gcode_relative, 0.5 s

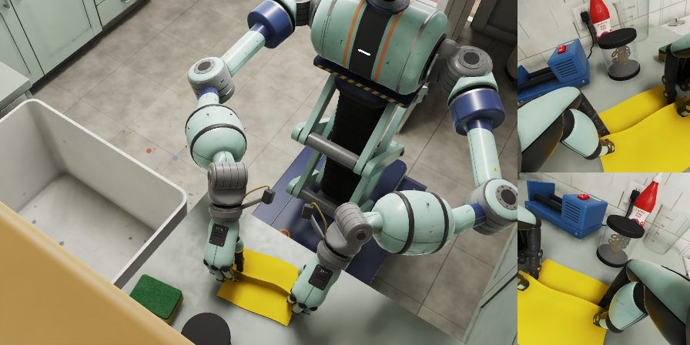R 711 41 898, -5 24 -97, 98 18 -1, 0, tips 16 36 125, 16 57 126, 6 44 74, -10 40 66. L 687 166 898, 3 -25 -97, -98 -18 2, 0, tips 15 -35 125, 16 -55 126, 6 -43 75, -10 -40 66. Camera 1048 314 1905, -47 -31 -83, -57 82 1

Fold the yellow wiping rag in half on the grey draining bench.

T1 G91 G1 X-1.1 Y-0.5 Z14.3
T1 M100 (thumb) 0.9 11.3 -2.8
T1 M100 (index) 2.2 -11.6 -3.4
T1 M100 (middle) 0.0 0.0 -1.1
T1 M100 (ring) 0.0 0.0 -1.1
T2 G91 G1 X-0.8 Y-0.1 Z14.4
T2 M100 (thumb) 5.8 -38.4 -22.1
T2 M100 (index) 9.0 37.9 -25.7
T2 M100 (middle) 0.0 0.0 -3.1
T2 M100 (ring) 0.0 0.0 -2.4
